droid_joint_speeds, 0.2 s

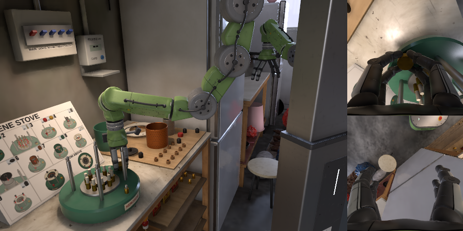R joints 14 -20 87 52 107 163 3, 466 -295 271, 0 0 -100, 0 100 0, 126, tips 18 -74 147, 18 74 147, -18 74 147, -18 -74 147. L joints 66 8 14 79 135 126 66, 254 587 67, 0 0 -100, -100 7 0, 6, tips 20 10 145, 18 -12 145, -18 -12 145, -18 13 145. Torso joints 799. Base. Camera -591 726 542, 87 -37 -33, -41 -91 -4

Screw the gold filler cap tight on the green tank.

[0.00, 0.00, 0.00, 0.00, 0.00, 0.00, 0.00, 0.00, 0.000, 0.000, 0.000, 0.000, 0.000, 0.000, 0.000, 0.000, 0.000, 0.000, 0.000, 0.000, 0.02, -0.04, 0.05, -0.01, 0.06, -0.03, -0.68, 1.00, 0.000, 0.000, 0.000, 0.000, 0.000, 0.000, 0.000, 0.000, 0.000, 0.000, 0.000, 0.000, 0.000, 0.000, 0.000, 0.00]
